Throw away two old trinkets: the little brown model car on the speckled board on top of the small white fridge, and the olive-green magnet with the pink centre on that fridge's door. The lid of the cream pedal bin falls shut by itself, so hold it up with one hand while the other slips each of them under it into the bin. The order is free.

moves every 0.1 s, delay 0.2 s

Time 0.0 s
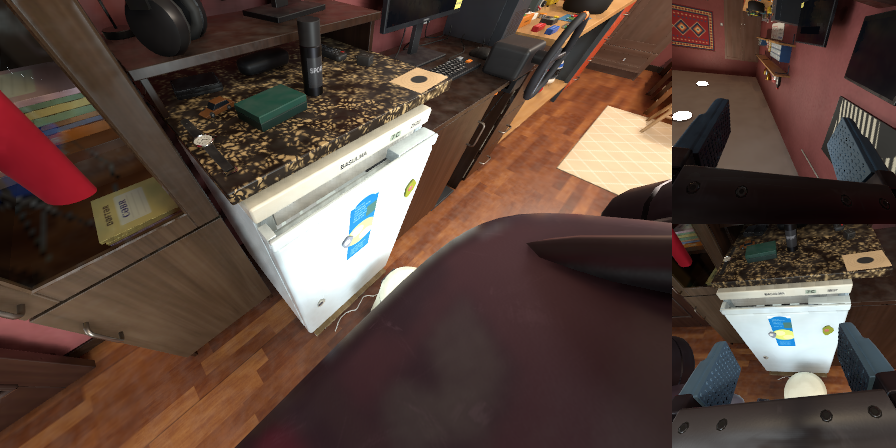C553 R594516299428534560563498577094e626561210 L476471291554519582416497555094e384516244

hold
R498506507497500500500 L496508499497500501500
R496515519492501501500 L490522498493500504500
R493524529487502501500 L488536498489501504500
R491531535484502501500 L492546498485501503500
R490537537482503502500 L498552499483502500500
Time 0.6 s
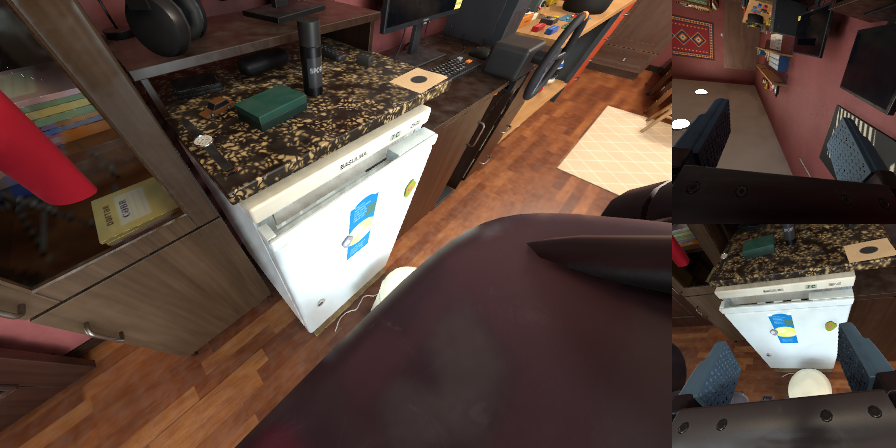C553 R592522307428540557564507576094e630558213 L473480290553529580417500556094e381519240

R490540535481503501500 L505553500483503497500
R489543531481503501500 L511553500483503495500
R490546527481503501500 L515551501484503495500e507533507
R492549522481503501500 L519549500484504494500
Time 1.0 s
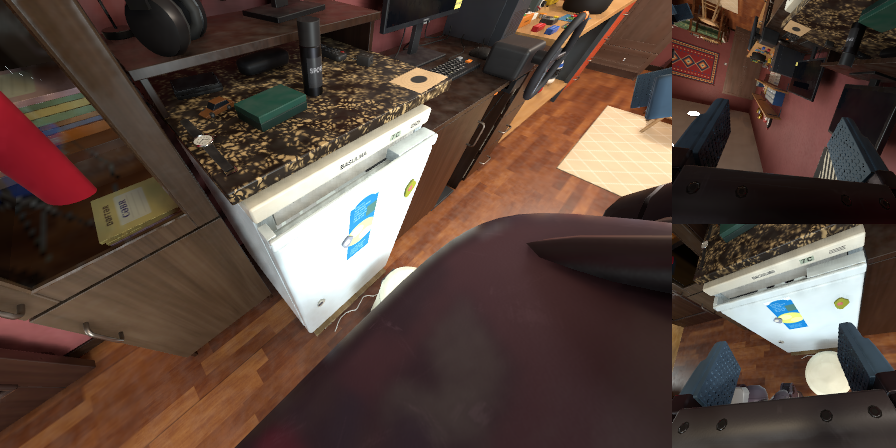C553 R588537320429551548566526570094e636551220 L474500289556544570419514557094e380528238

R492552518481503501500 L521548500484503492500
R494553512481503502500 L523548499484503492500
R497554507482504502500 L524547498484503492500
R499555502483504502500 L526546497485502492500
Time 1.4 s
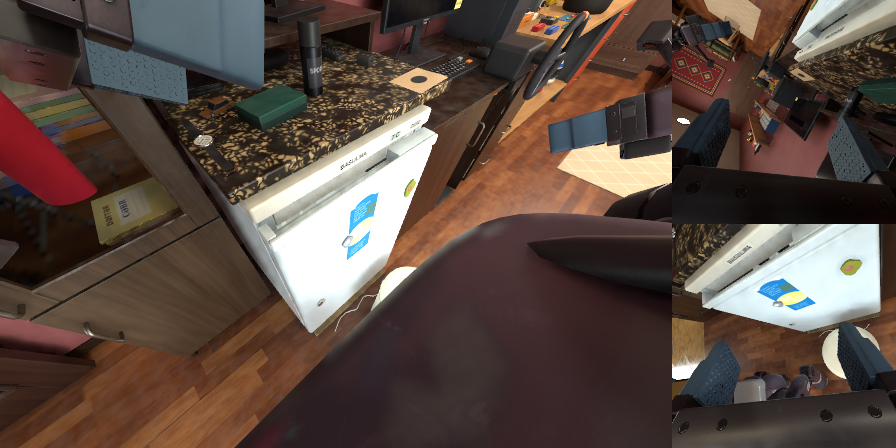C553 R584562330429562532568549555094e643548233 L484524289566553553425539554094e385547242

R500554498484504502500 L526545496485502492500
R502554494485504502500 L527545495484502492500
R504553490486504503500 L527544495484501491500
R506552487487504503500 L527544494485501491500e522542496
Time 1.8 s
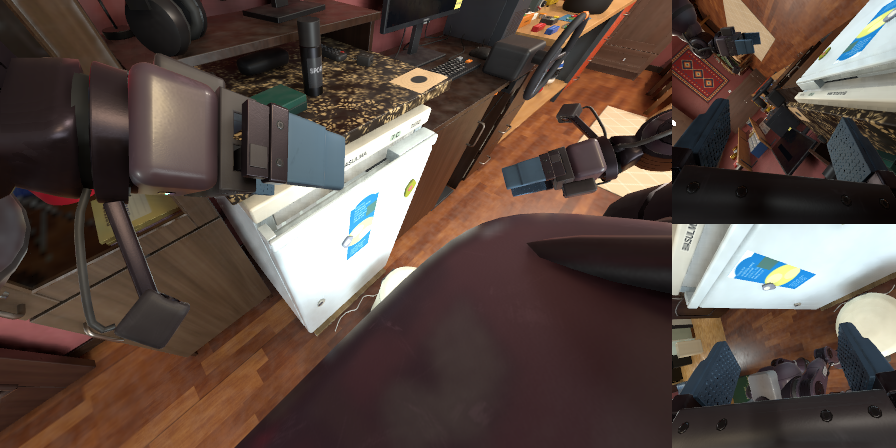C553 R583586329428566520568563537094e643552237 L495544287574555538433560544094e392563243

R507552485488505503500 L527544494485501492500e523541494
R507551484489506503500 L527545495484500492500
R508550482490506503500 L526544495484499492500
R509550480491506502500e488519488 L525544495484498493500
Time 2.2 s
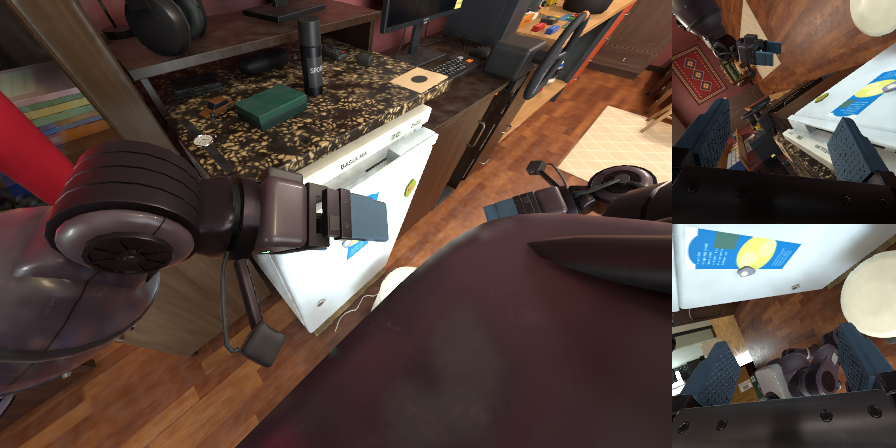C553 R586607323426566514567571521094e640557235 L506561285581553526441575531094e399577242

R509549479491506502500e486520485 L525545496485497493500
R509548478492507502500e486518487 L524545497485497492500
R510549477493507502500 L522546499485496492500
R510548477495507502500 L521546501485495493500
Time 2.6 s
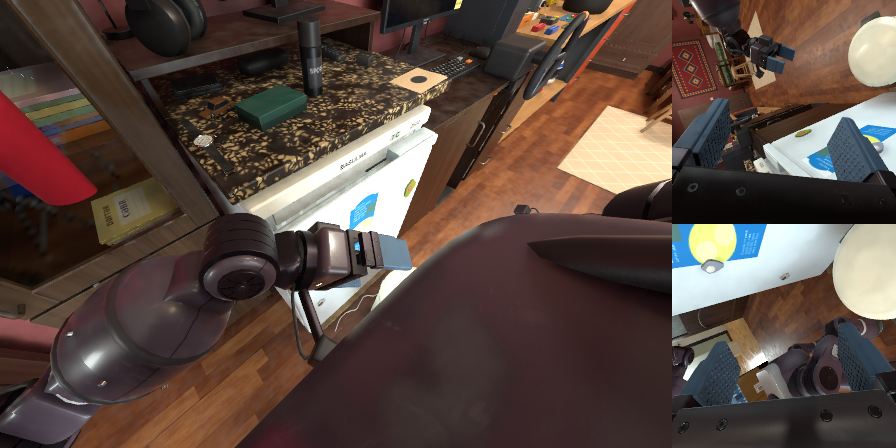C553 R590631313424564512565576503094e634568228 L519583283587547515452587506094e411596234

R510548476496508501500 L520547503485494493500
R510548476496509500500 L516548506486493492500e524525477
R510548477496509500500 L513548509486492492500e524523476
R511547477497509499500 L510548511487491493500e522519479
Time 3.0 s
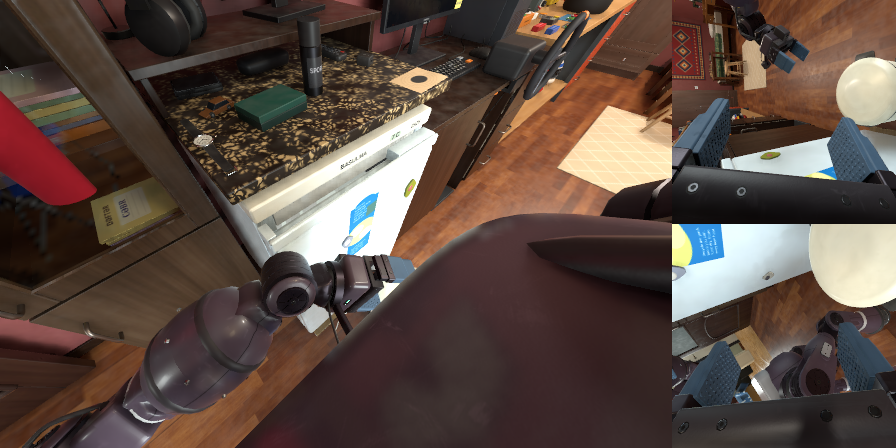C553 R594650304424563516563577491094e628574223 L527601284591540513461591485094e419604228

R511547477498509498500 L506548513488490494500e520516482
R510543478499509497500 L502544513489490494500
R508536482499508497500 L500536512490491495500
R506524489499505498500 L499524508494494497500
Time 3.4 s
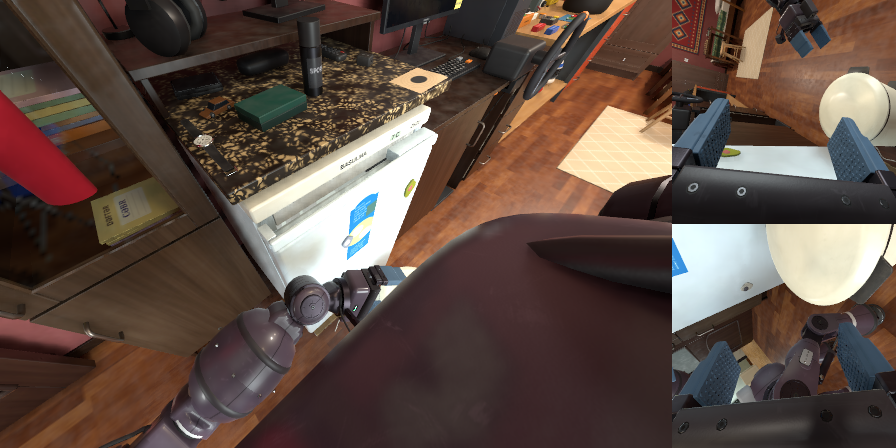C553 R599673292428565525562576479094e618584218 L531624290593532519477589461094e431615217

R502510495 L499510504
hold
hold
hold
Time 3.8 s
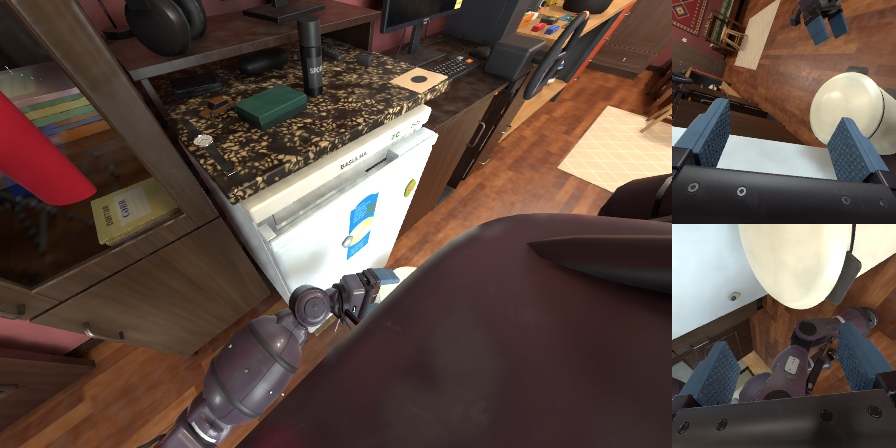C553 R600679289431567527562575475094e615587218 L530630293592531522482587455094e433616215

R501502500 L501503499499500500500
R503508497499500499500e506498506 L502510498499500499500e501514499
R504516496e510498511 L502519498499500499500e500527500
R504522497498501499500e507503515 L501526499498500499500e498532501
R500525500e503510517 L500526500e496528504
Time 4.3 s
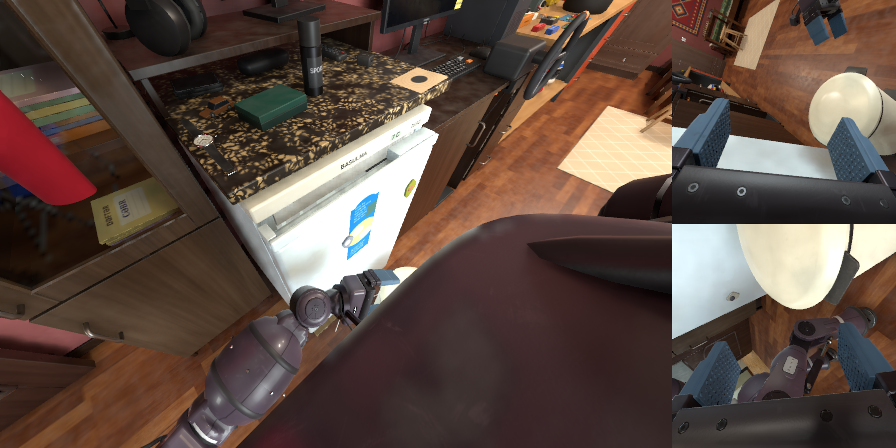C553 R601679288431567527563574475094e617585219 L531631292593531522482587454094e434617214

R500523499500500500500e501512514 L501522499e495526504
R500521500e499512512 L500520500e494525505
R499520501e499513512 L499519501e494524506
R498520502501500500500e499514511 L499519501e493523506
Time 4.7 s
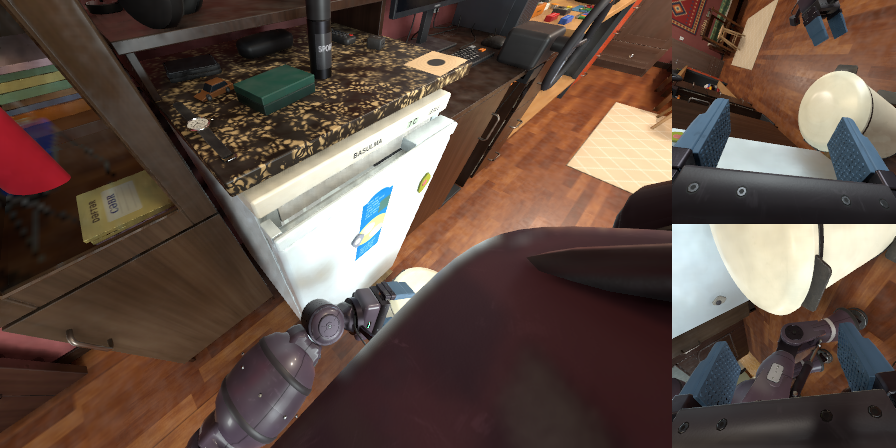C553 R609677280432569526563573473094e625576219 L538630284593530521483586453094e439618208

R498520503501500501500e499515512 L499518501501500501500e492522507
R497519504501500501500e499515512 L499517502e491520509
R496515504501500501500e501511510 L498513503502500501500e490518511
R496508504501500501500e502505508 L498505502e490509510
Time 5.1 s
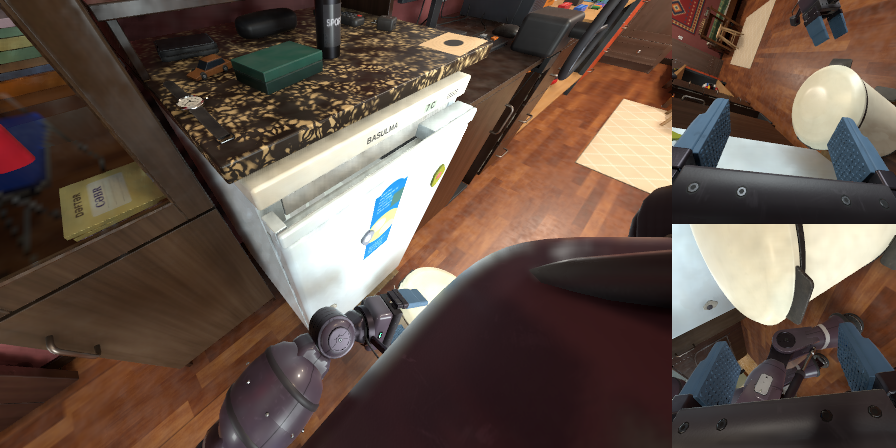C553 R613675276432568526563573474094e629571219 L542627280593530522483587453094e440617206

Re502501504 Le494501506
L500499500
hold
R500501499
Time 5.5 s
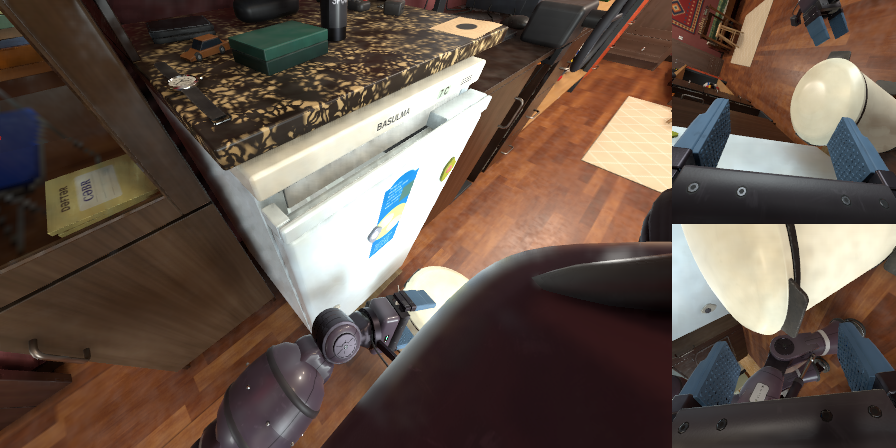C553 R613673275431567527562574475094e631568220 L543624278592531523482587455094e439615208

hold
Le490493512
L500500501e479485524
Le476481530
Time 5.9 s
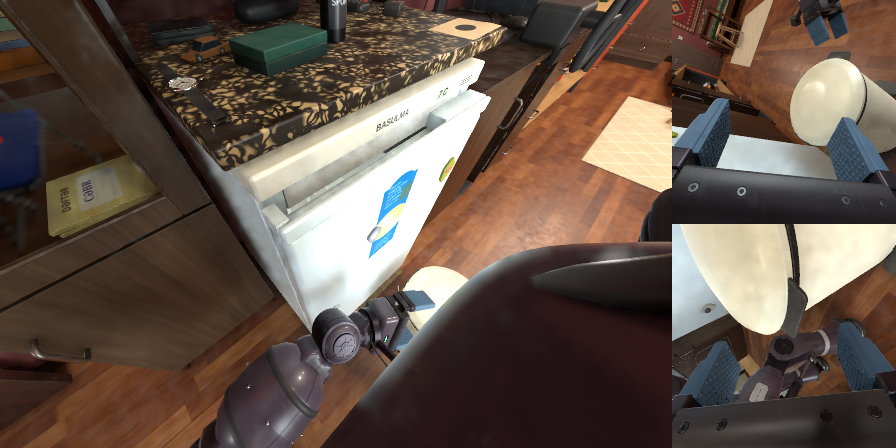C553 R613674275431567527562574475094e631568220 L543624278592531522482587455094e439615208

Le478479531
L500500500e480478531
Le483477531
Le486477529
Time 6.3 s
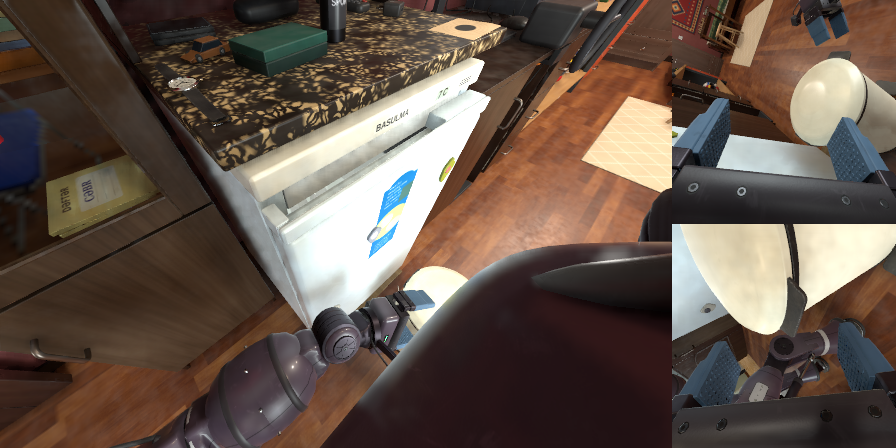C553 R613674275431567527562574475094e631568220 L543625278592531522482587454094e427606223

Le489477527
Le492479524
L500500500e494481521
L500499500501500500500e496484518
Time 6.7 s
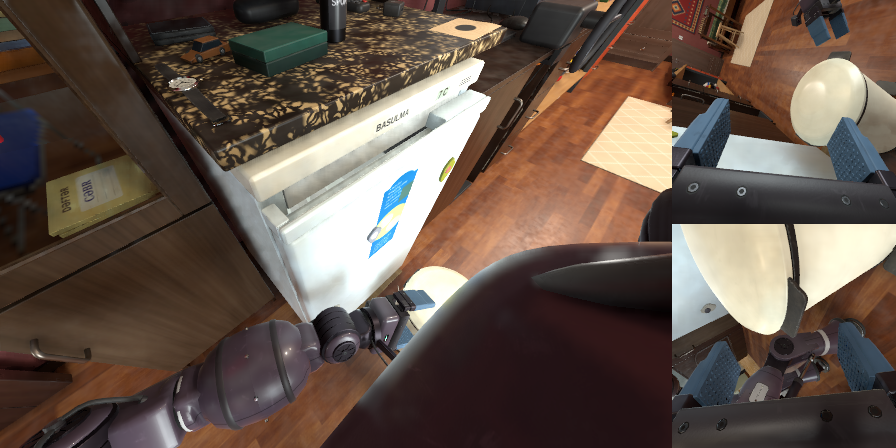C553 R613674275431567527562574475094e631568220 L543625278592531522482587454094e423598232

Le497486515
hold
Le499490511
hold
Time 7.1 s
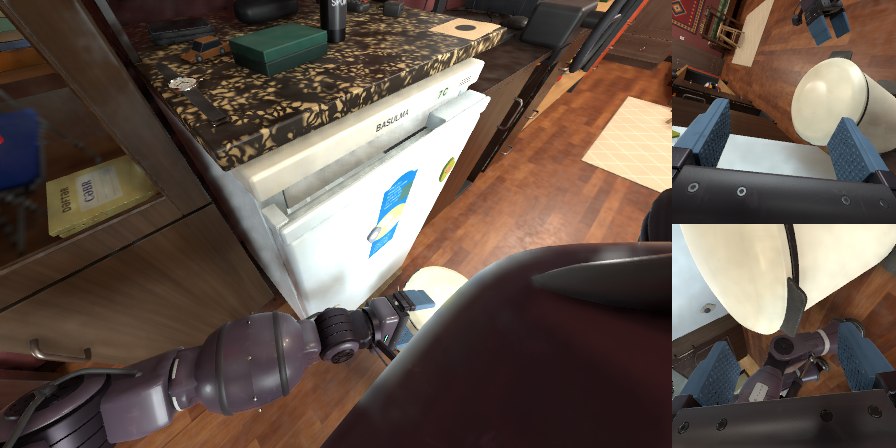C553 R613674275431567527562574475094e631568220 L543625278592531523482587455094e421591240

L501500500500501500500e500492509
Le500492508
hold
Le500495505
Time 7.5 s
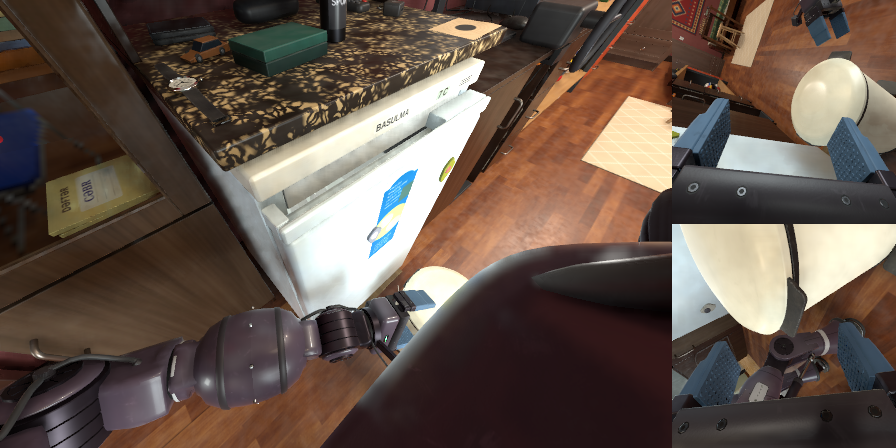C553 R613674275431567527562574475094e631568220 L543625278592531522482587455094e421588243

hold
Le500495505
hold
hold
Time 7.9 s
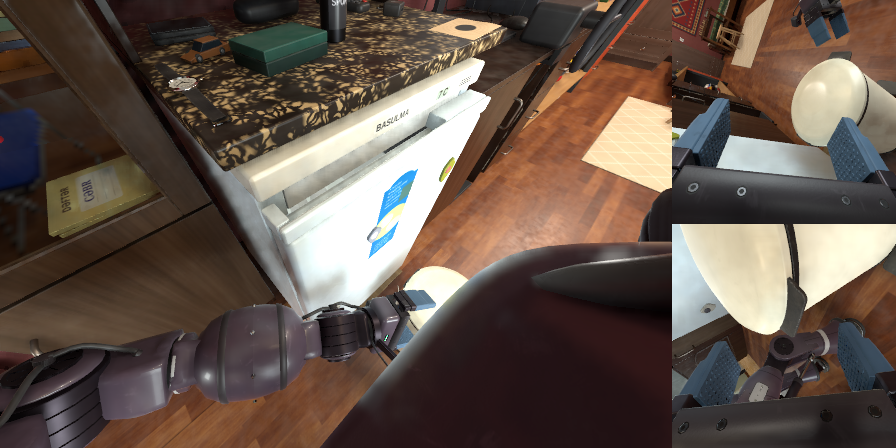C553 R613674275431567527562574475094e631568220 L543625278592531522482587455094e421586245

Le500496504
hold
L500500500
L500500499e500496504
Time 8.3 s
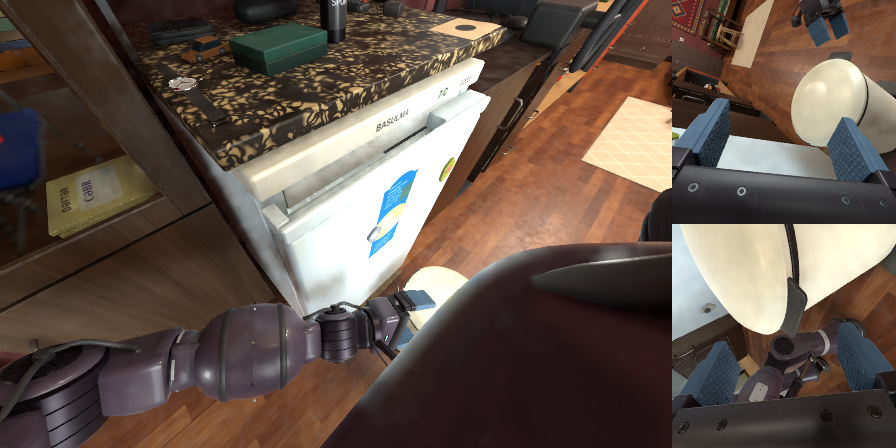C553 R613674275431567527562574475094e631568220 L543625278592531522482587455094e421584247

hold
hold
R496504500 L501504501
R490509501 L502509502500500501500
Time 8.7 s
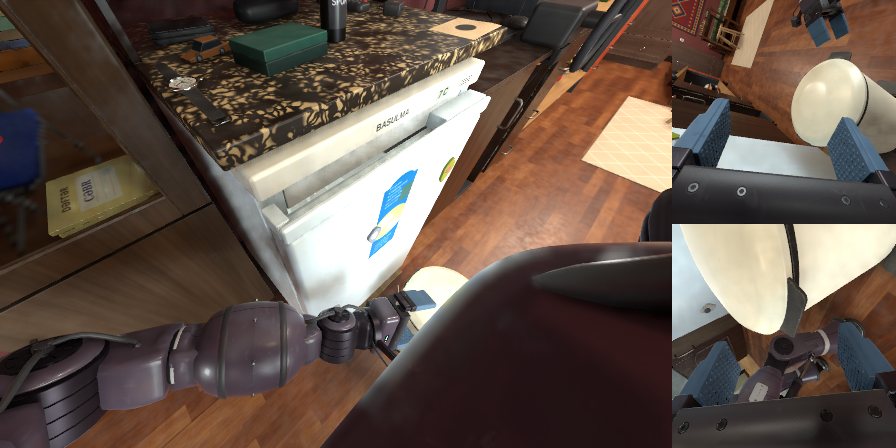C553 R613674275431567527562574475094e631568220 L543625278592531523482587455094e421583248

R486512502 L503513503
R486512502 L504516505500500502500
R485511504 L504517505
R485508508 L504518505500500502500
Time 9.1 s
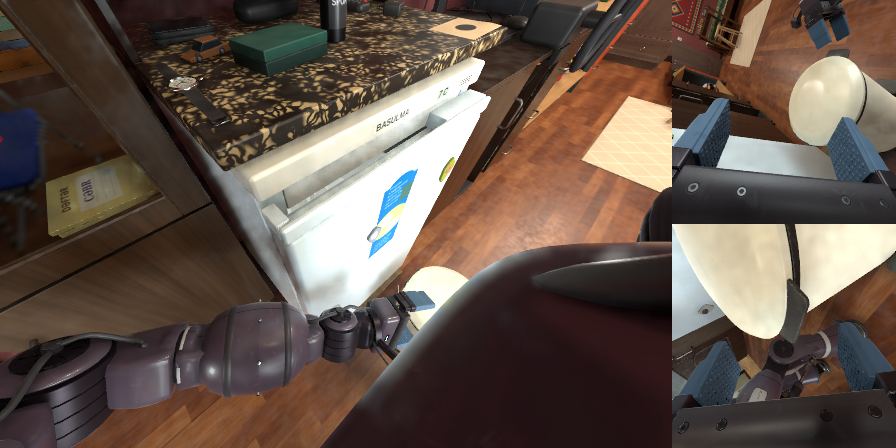C553 R610677275431567527562574475094e630571221 L544628279592532523481587455094e422584248

R487504511 L504518504
R488502512 L504517505500500502500
R492498509 L504518504
R497494504 L505518504499499502500
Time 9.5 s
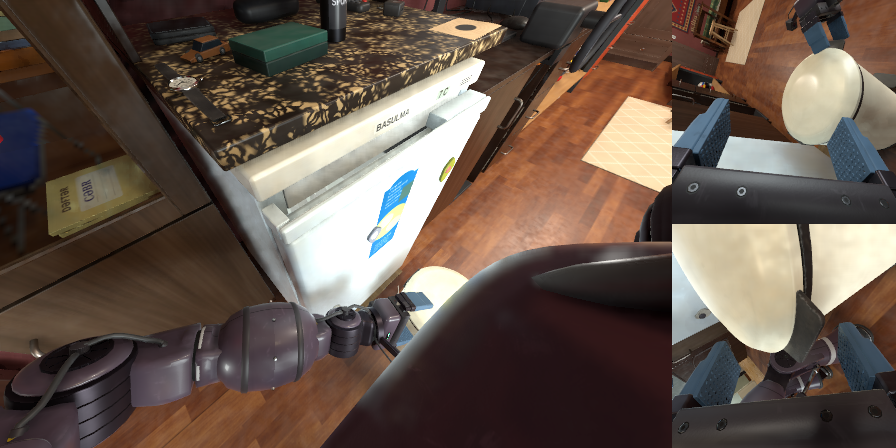C553 R603680279431567527562574475094e628574223 L546636281591534522479587455094e427587248

R500491500 L504517504
R501490500 L504517505500500501500
R500485500501500501500 L504517505500500502500
R500477501 L504517505
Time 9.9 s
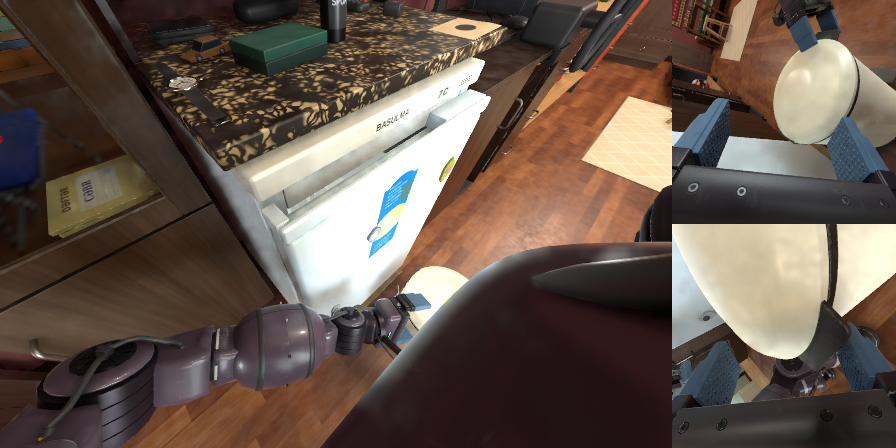C553 R601678281431567527562574475094e630573223 L548643283590536523477586454094e432590248

R499471502501500502500 L505517505500500502500
R498467503501500503500 L506517505
R496465504501500503500 L508516505
R495465506502500503500 L508516504500499501500
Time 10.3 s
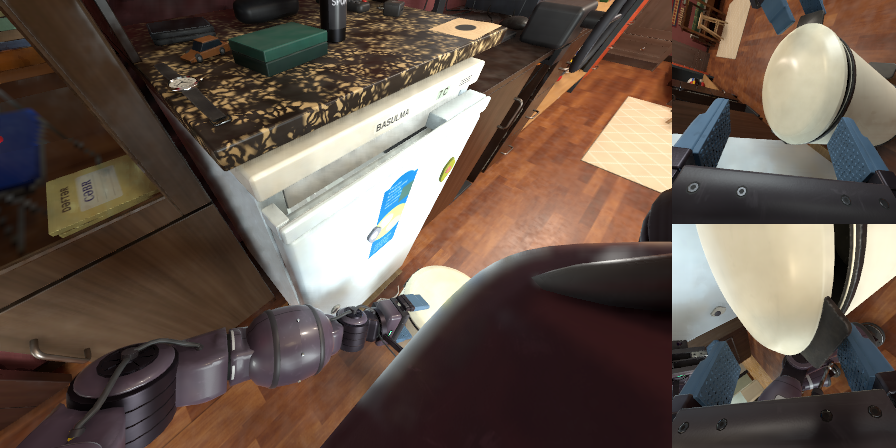C553 R601667281430565528560576476094e633563220 L550652286589539523475585454094e439593248

R494466507502500504500 L510514504e517508495
R493467508502499504500 L511513505500500502500e518507496
R493470508501499503500 L513512505e520506498
R494475508501500503500 L513511505e520505499
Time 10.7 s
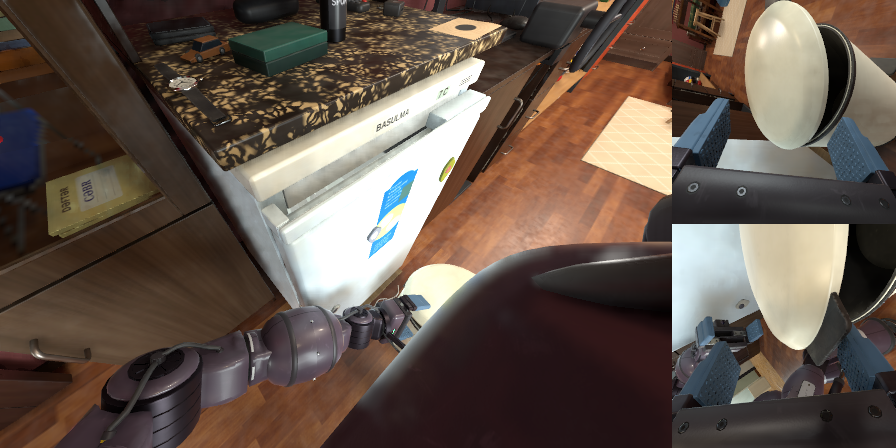C553 R599654284427562529557579477094e636556218 L554658287589539523474585454094e444596246

R496484505 L515510504e521504498
L515508504
L516508504
L516508504
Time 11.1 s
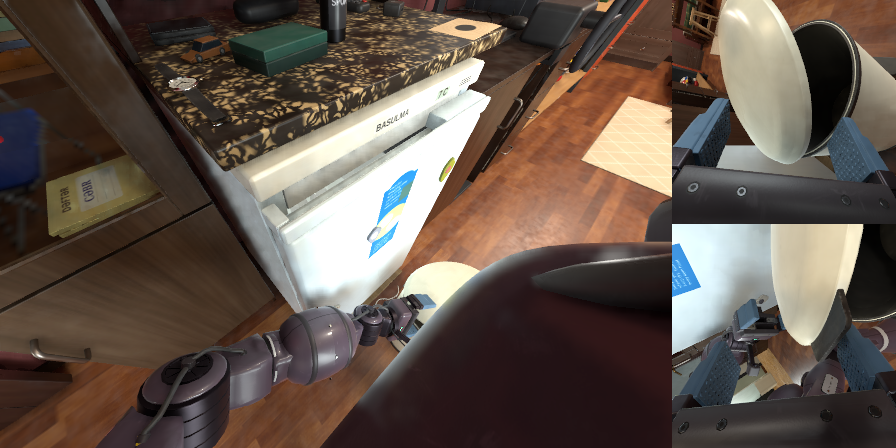C553 R596643287425558530554581478094e638550218 L561664290589541523473585454094e456599245

L515506503
L512505503
L507503502
L503502501
